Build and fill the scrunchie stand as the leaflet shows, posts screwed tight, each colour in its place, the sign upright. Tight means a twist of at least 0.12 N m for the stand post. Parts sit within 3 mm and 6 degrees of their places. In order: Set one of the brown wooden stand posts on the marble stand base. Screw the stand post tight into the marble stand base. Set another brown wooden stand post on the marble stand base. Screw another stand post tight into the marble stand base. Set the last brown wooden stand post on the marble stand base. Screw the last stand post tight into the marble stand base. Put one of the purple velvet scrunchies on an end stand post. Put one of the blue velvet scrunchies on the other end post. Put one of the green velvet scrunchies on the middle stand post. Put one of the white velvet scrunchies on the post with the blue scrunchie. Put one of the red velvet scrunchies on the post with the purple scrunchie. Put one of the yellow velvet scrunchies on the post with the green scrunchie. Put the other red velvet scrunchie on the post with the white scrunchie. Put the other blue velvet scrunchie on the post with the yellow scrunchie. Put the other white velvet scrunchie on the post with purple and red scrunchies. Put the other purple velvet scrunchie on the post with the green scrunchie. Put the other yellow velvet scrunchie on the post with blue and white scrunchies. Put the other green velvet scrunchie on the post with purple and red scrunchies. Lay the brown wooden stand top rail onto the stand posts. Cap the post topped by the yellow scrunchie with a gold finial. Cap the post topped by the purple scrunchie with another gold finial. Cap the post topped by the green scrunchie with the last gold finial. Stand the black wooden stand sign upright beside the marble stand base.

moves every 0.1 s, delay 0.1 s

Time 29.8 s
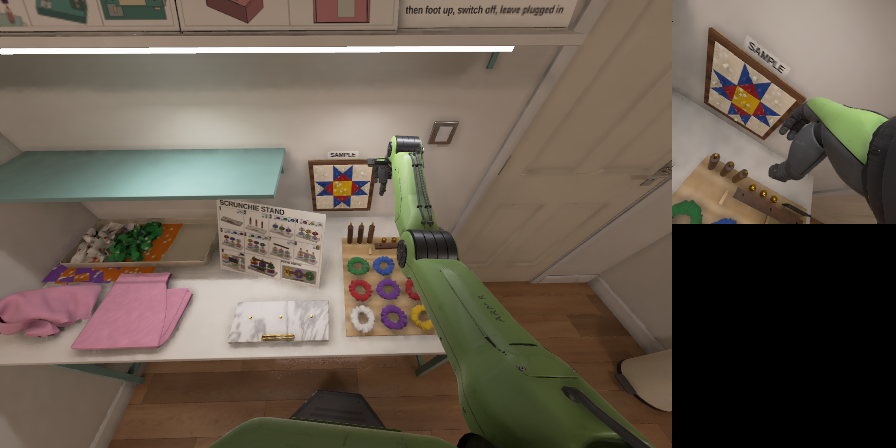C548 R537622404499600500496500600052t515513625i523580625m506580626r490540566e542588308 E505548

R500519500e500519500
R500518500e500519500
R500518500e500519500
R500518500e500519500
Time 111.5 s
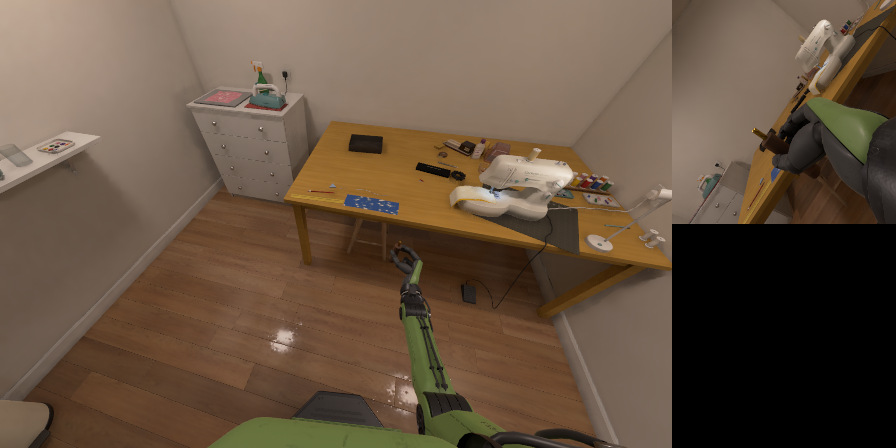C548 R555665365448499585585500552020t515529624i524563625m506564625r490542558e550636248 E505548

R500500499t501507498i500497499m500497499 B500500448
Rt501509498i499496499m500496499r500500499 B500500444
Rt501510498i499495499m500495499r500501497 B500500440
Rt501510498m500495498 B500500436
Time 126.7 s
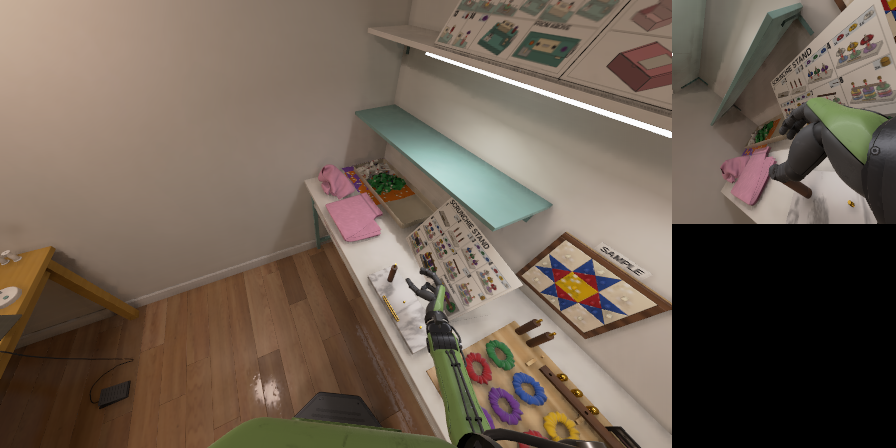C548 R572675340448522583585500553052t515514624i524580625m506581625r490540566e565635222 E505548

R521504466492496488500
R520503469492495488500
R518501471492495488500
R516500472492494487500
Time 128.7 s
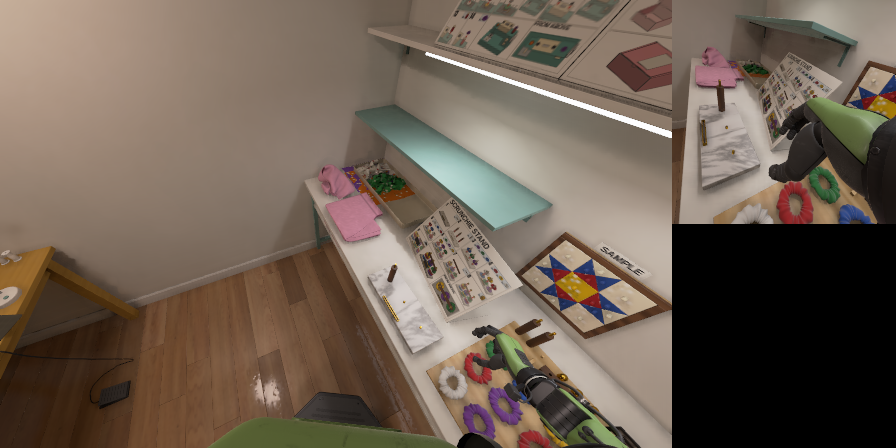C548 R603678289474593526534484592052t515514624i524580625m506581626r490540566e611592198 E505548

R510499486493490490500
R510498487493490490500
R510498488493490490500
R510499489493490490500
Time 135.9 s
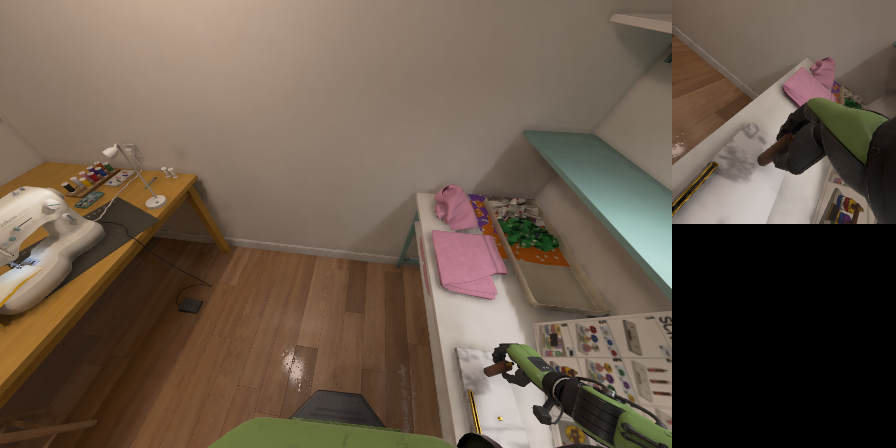C548 R612677278500600500501500600020t515529624i524565625m506564625r490540566e622574207 E505548

Rt503530487i498485494m499489494r500500497
Rt504533486i498484494m499486494r500500497
Rt504530487i497484494r500500497
Rt503528489i497484495m500489496r500500497
Rt503525490i497486495m500491496
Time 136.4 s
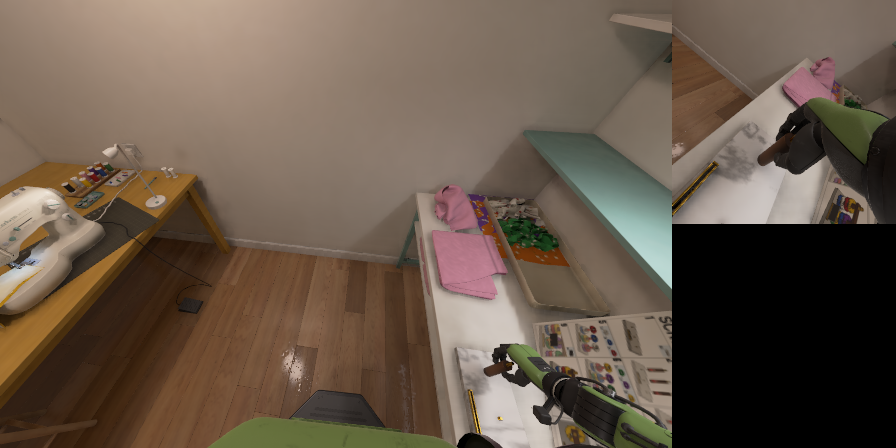C548 R612677278500600501501499600015t515532623i524563625m505561623r490540562e622574207 E505548

Rt503522492i498487496m501493497r500500497
R500500500500501500500t502517494i499491497m501496498r500501497
R500500500499503500500t501514496i499492498m501497499
R499500500499507500500t501511496i499494498m500498499r500501498
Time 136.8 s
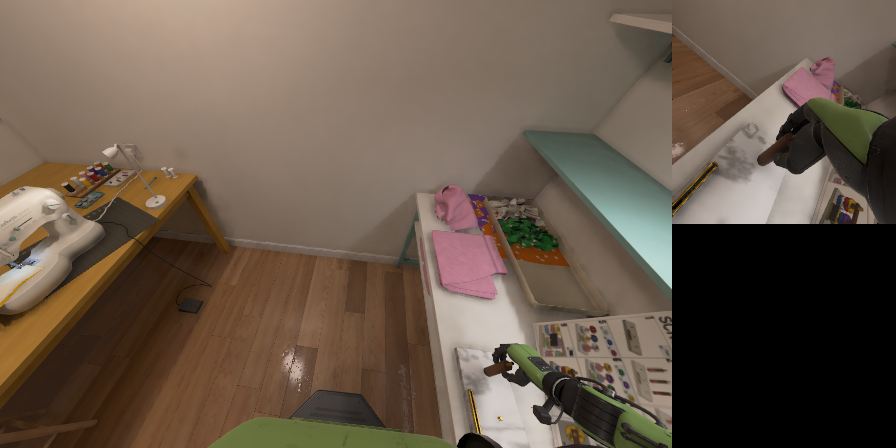C548 R612677278500600500502500600015t515532623i524563625m506561624r490541558e622574207 E505548

R499500500499511500500t501510497i498493498r500501498
R500500500499514500500t501508498i498494499m500499500
R500500500499515500500t502513497i498493498m500497499r500501499
R500500500500514500500t503515496i499492498m500496499r500501499
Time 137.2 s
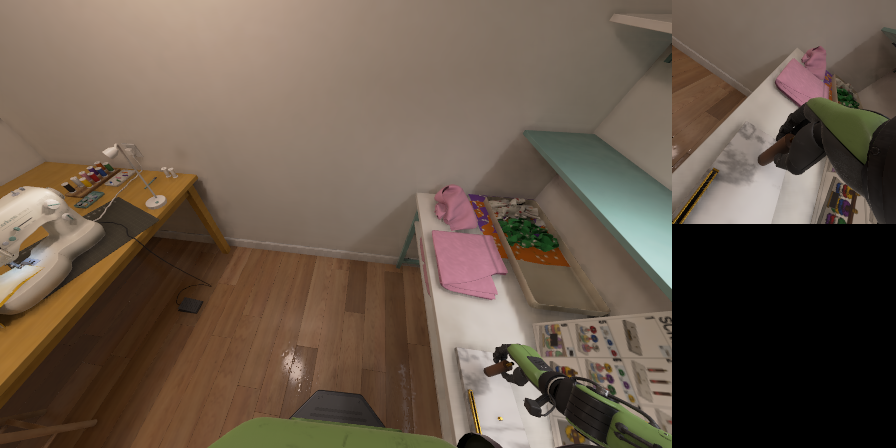C548 R612677278499600499518501598017t514531623i524563625m506562624r490542556e621576205 E505548

R500501500500514500500t503516495i499490497m500494498
R500500500500514500500i499491497m500495498r500501500
R500500500500515500500t503514496i498492498m500496499
R500500500501515500500t503513496
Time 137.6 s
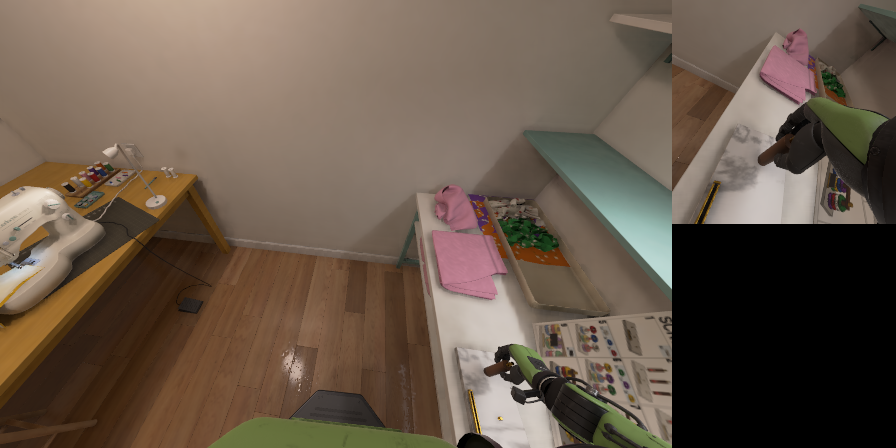C548 R612677278499600499538501592016t514531624i524563625m506561624r490543556e618580202 E505548

R500500500501514500500
R500500500501514500500t503512497m500497499
R500500500500514499500t503511497i499493498
R500500499500514499500m501498499
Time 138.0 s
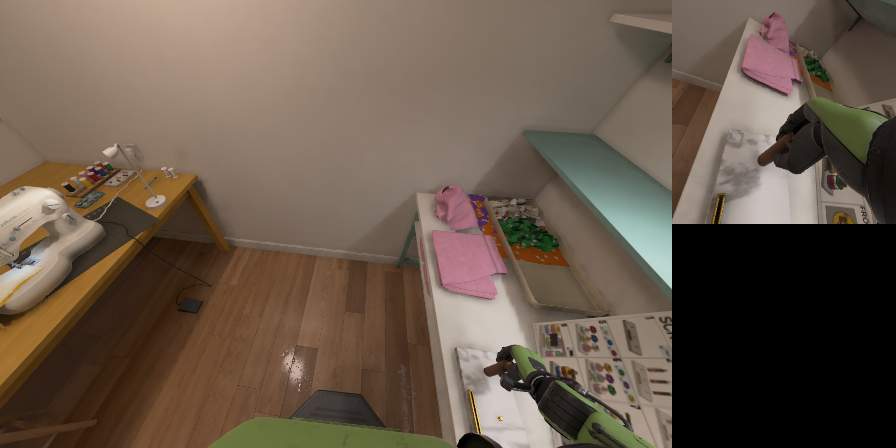C548 R612677278499600501557500582016t514531624i524563625m506561624r490543556e614586199 E505548

R500500499500514500500t502510497
R500500500501514500500i498494498
R500500500500514500500t502509498m500498499
R499500500500514500500
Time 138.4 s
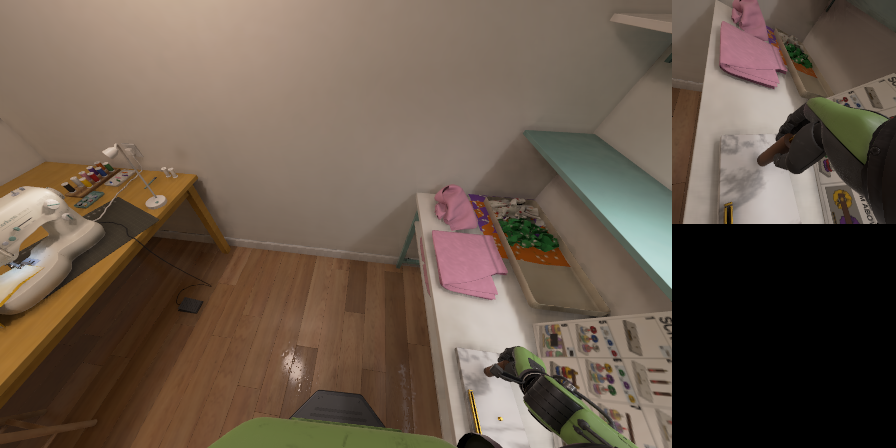C548 R612677278500600501573499568017t515531624i524563625m507561624r490543556e610593197 E505548

R500500500500514500500t502510497i499493498
R500500500500513500500
R500500500500510500500
R500500500500506500500t502511497i498492498m500497499
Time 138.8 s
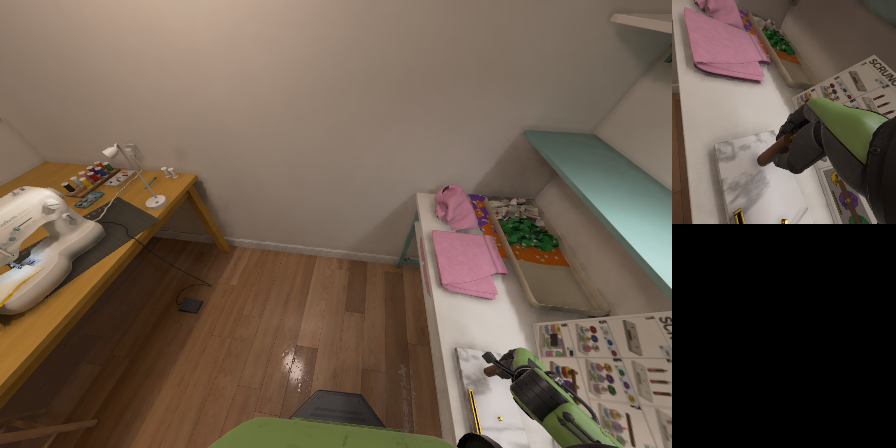C548 R612677278500600502585499553017t515531624i524564625m506562624r490543556e606599197 E505548

hold
Rt502512497
hold
hold
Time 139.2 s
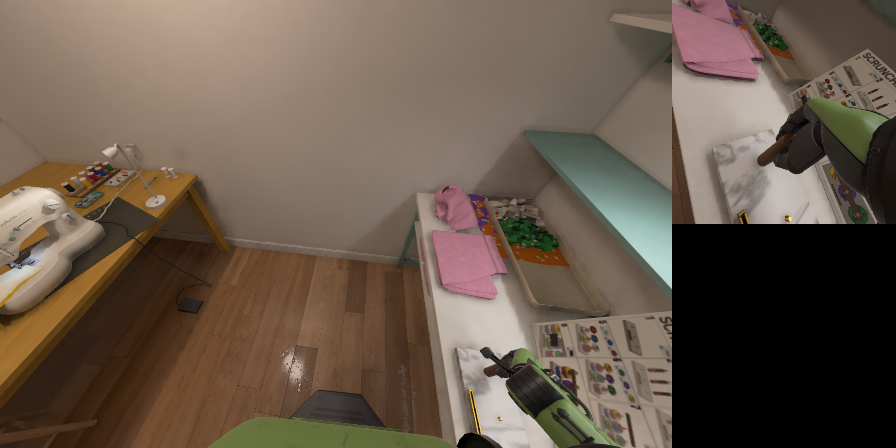C548 R612677278500600502587499550017t515531624i524564626m506562624r490543556e605600197 E505548

R500500500499503500500t502510497
R501500500499506500500
R501500500500509500500t502509498i499493498m500498500
R500501500500512500500t502509498
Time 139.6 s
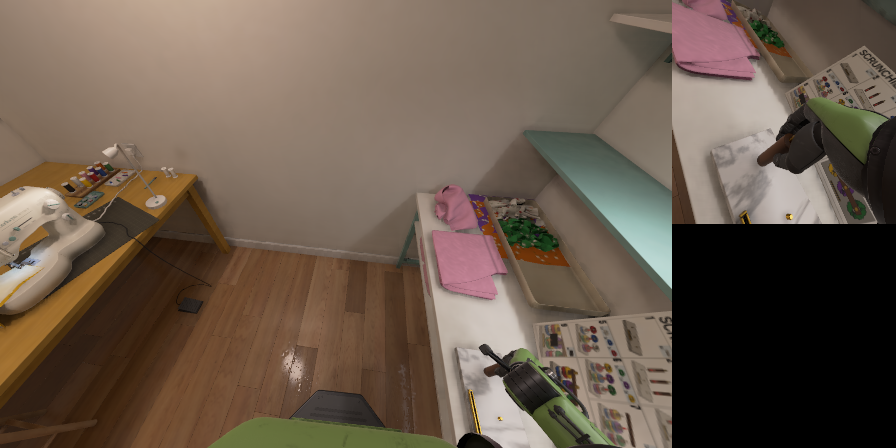C548 R612677278500600501590499543017t515531624i524563625m506561624r490543556e604602198 E505548

R500501500500514500500m500499500
R500500500500515500500t502508498i499495498
R500500500500515500500t502507498
R500501500500515500500t502506499i499495499m500500499
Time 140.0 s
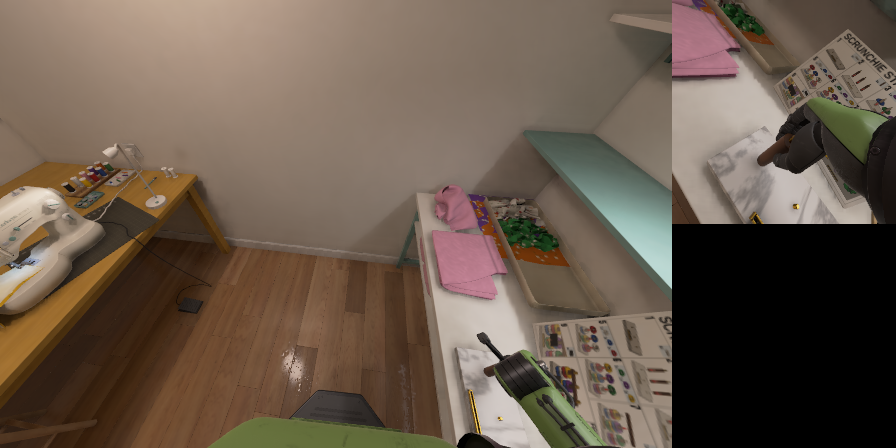C548 R612677278500600501597500523017t515531624i524564625m506561625r490543556e599609200 E505548

R500500500500514500500
R500500500499514500500t502509498i499494499m500499500
R501501500499514500500i499493498m500498500
R501501500500514500500i499494498
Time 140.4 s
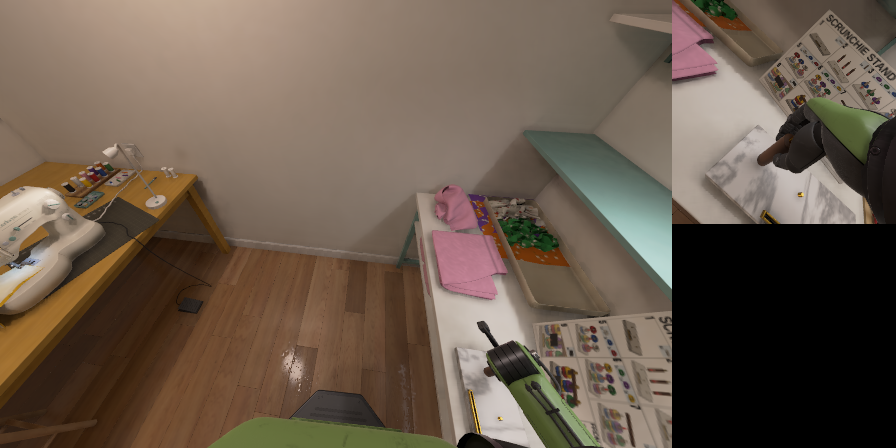C548 R612677278499600501600501502017t515531624i524563626m506562625r490543556e595614204 E505548

R501500499500514500500t502507498i499495498m500499500
R501501500500515500500t502506499i499496499
R501501500500515500500t502505499m500501500r500499501
R501501500500514500500
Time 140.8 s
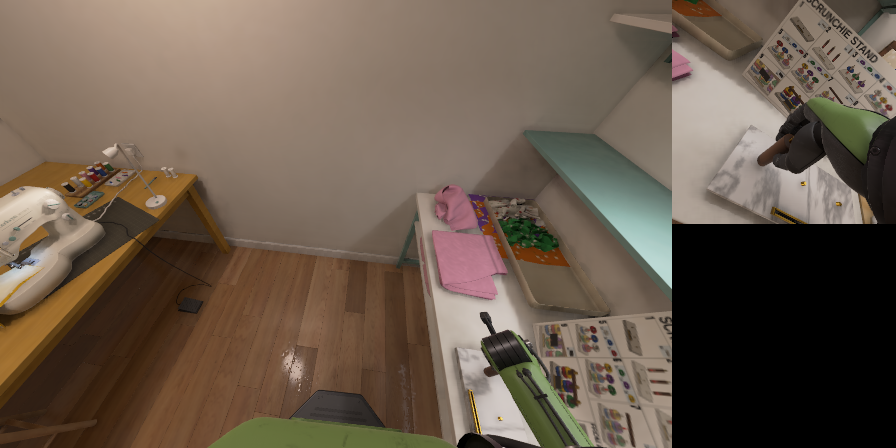C548 R613677278499600501598501481018t515530624i524563625m506562625r490543556e593618208 E505548

R501501500500514500500r500499502
R501500500499514499500i499497499
R501500500499514499500m500498499
R501501500500514499500
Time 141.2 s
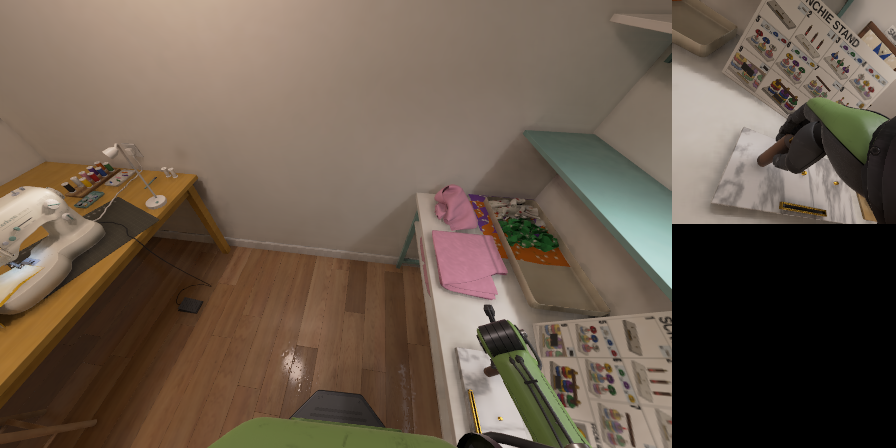C548 R613677278500600501592500461018t515529625i524563625m506562625r490542558e590622213 E505548

R501501499500511499500t502508498i499496499
R501501499500508499500t502509498r500500499
Rt502510497r500501499
Rr500501498
